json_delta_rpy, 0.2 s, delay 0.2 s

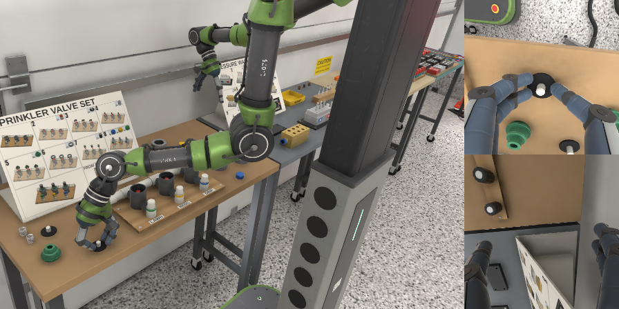R 643 -223 171, 0 0 -100, 100 0 0, 126, tips 0 -75 146, 12 74 147, -12 74 147. L 305 503 24, 5 -8 -100, 0 100 -8, 23, tips 0 20 145, 12 -19 147, -12 -19 147. Camera -433 893 792, 55 -67 -50, -73 -67 11

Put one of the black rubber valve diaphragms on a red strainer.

{"left": {"grip": 0.12, "thumb": {"thumb_x": 0.0, "thumb_y": -10.0, "thumb_z": 0.6}, "index": {"index_x": 0.0, "index_y": -11.4, "index_z": 0.3}, "middle": {"middle_x": 0.0, "middle_y": 6.8, "middle_z": 1.8}}}
